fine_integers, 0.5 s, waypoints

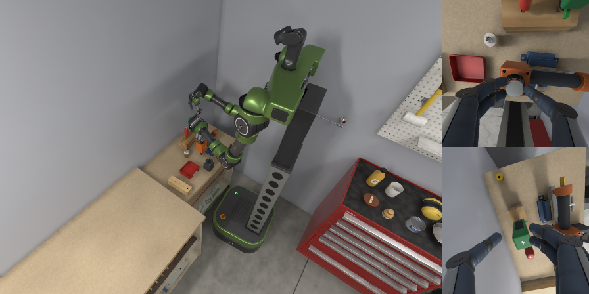R 624 -164 1013, 0 0 -100, -96 28 0, 45, tips 0 -32 145, 12 30 147, -12 30 146. L 471 -17 926, 0 0 -100, -12 -99 0, 27, tips 0 23 145, 12 -21 146, -12 -21 147. Base. Camera -116 1002 2218, 25 -60 -76, -88 -47 8
62418,-16445,101299,18785,-25137,31,4475,0,-3153,14501,1152,3048,14677,-1152,3016,14650,47126,-1683,92626,-31346,1863,-45,2685,0,2262,14532,1151,-2122,14648,-1152,-2144,14654,0,0,0

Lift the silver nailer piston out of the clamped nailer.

62404,-16453,101306,18783,-25137,31,4521,0,-3180,14505,1151,2993,14626,-1152,2965,14664,47084,-1639,92406,-31350,1865,-52,761,0,1030,14155,1152,-1236,14426,-1151,-1207,14372,5,-2,-2
